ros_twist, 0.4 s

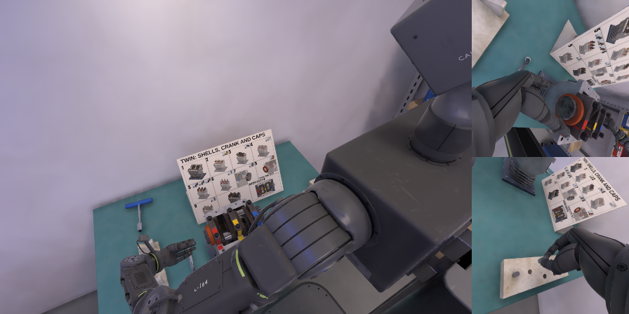R 316 -283 107, 1 0 -100, 71 70 0, 0, tips 15 31 104, 15 48 105, 5 38 52, -9 36 47, -18 35 43. L 390 326 171, -15 -99 -3, -51 4 86, 81, tips 12 11 103, 18 -89 104, 3 -90 105, -11 -90 102, -23 -87 86. Base. Camera -35 369 976, 61 -33 -72, -51 -86 -4

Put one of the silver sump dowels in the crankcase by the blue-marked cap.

right_twist: {linear: {x: 0.059, y: 0.135, z: 0.142}, angular: {x: -0.01, y: 0.00, z: 0.29}}
right_gripper: {position: 0.000}
right_thumb: {thumb_x: 0.000, thumb_y: 0.000, thumb_z: 0.000}
right_index: {index_x: 0.000, index_y: 0.000, index_z: 0.000}
right_middle: {middle_x: 0.000, middle_y: 0.000, middle_z: 0.000}
right_ring: {ring_x: 0.000, ring_y: 0.000, ring_z: 0.000}
right_little: {little_x: 0.000, little_y: 0.000, little_z: 0.000}
left_twist: {linear: {x: 0.000, y: 0.000, z: 0.000}, angular: {x: 0.00, y: 0.00, z: 0.00}}
left_gripper: {position: 0.081}
left_thumb: {thumb_x: 0.000, thumb_y: 0.000, thumb_z: 0.000}
left_index: {index_x: 0.000, index_y: 0.000, index_z: 0.000}
left_middle: {middle_x: 0.000, middle_y: 0.000, middle_z: 0.000}
left_ring: {ring_x: 0.000, ring_y: 0.000, ring_z: 0.000}
left_little: {little_x: 0.000, little_y: 0.000, little_z: 0.000}
cmd_vel: {linear: {x: 0.000, y: 0.000}, angular: {z: 0.000}}
